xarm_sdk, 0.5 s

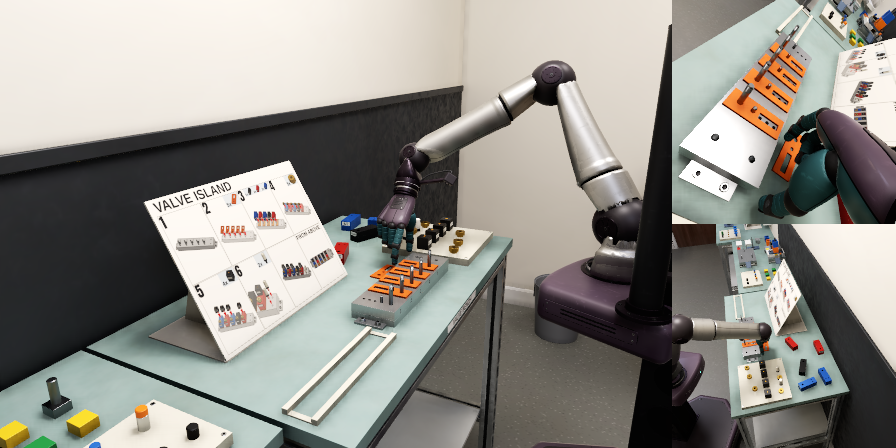R 440 264 41, 1 -3 -100, -39 92 -3, 50, tips 15 2 125, 15 91 125, 7 43 74, -10 41 66, -21 39 60. Base. Camera -401 1072 472, 77 -56 -29, -60 -80 -3
arm.set_servo_cartesian([440.1, 263.5, 40.7, -178.3, 0.0, -156.9])
arm.set_gripper_position(442)
arm.move_thumb(15.2, 2.3, 124.8)
arm.move_index(15.2, 91.1, 125.4)
arm.move_middle(6.6, 43.4, 73.7)
arm.move_ring(-9.5, 40.5, 65.8)
arm.move_little(-21.4, 39.4, 59.8)
base.move(0.0, 0.0, 0.0)

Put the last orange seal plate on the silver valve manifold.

arm.set_servo_cartesian([443.4, 265.0, 15.7, -178.4, 0.0, -156.9])
arm.set_gripper_position(445)
arm.move_thumb(15.4, 1.9, 124.9)
arm.move_index(14.6, 90.6, 125.0)
arm.move_middle(6.6, 43.5, 73.3)
arm.move_ring(-9.6, 40.6, 65.7)
arm.move_little(-20.9, 39.7, 59.1)
